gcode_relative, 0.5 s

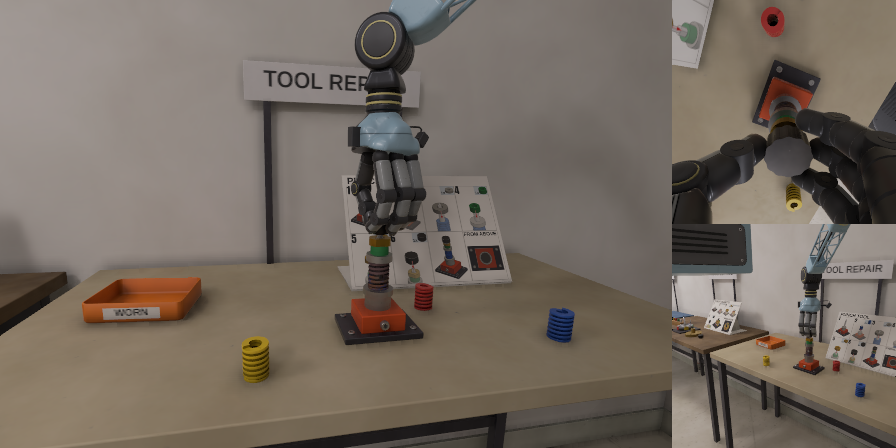R 694 361 1026, 0 0 -100, -81 -59 0, 38, tips 0 -28 175, 30 19 176, 0 33 179, -30 19 176. Camera 90 371 1124, 98 11 -18, 11 -99 1

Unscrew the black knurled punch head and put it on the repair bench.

G91 G1 X1.0 Y-0.1 Z0.6 A-0.2 B-0.2 C3.2 S23.3
M100 (thumb) 0.0 -1.3 0.8
M100 (middle) 0.0 -1.8 0.2
